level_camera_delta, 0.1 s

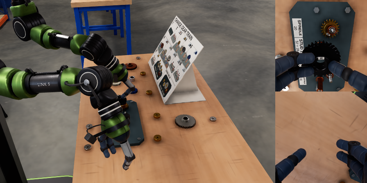R -68 568 550, 0 100 0, -67 0 74, 52, tips 0 -35 145, 12 34 147, -12 34 147. L -90 602 901, 1 100 0, 100 -1 4, 21, tips 0 20 130, 12 -18 130, -12 -18 130. Base. Camera 698, -1 53 85, 100 2 0

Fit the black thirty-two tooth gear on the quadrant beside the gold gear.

R500500500500500500501t500500500i500500500m500500500 L499509501499500496485t500490495i500509495m500507497 B500500500
